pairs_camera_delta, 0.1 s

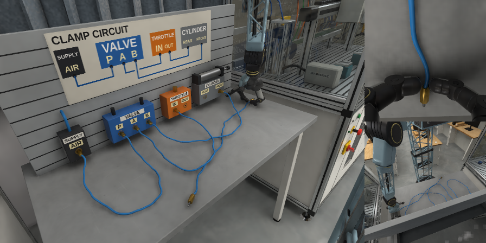R 368 -106 1219, 12 74 66, -69 -42 59, 10, tips 0 -18 157, 30 125 157, 0 16 160, -30 124 157. Base. Camera 555, -6 -86 -51

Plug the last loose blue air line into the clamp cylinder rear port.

position x=+0 y=+1 z=+2 rotation rx=+0.1 ry=+0.0 rz=+0.0 grip=-7 thumb thumb_x=+0 thumb_y=+3 thumb_z=+1 index index_x=+0 index_y=+0 index_z=+0 middle middle_x=+0 middle_y=-5 middle_z=+0 ring ring_x=+0 ring_y=+0 ring_z=+0
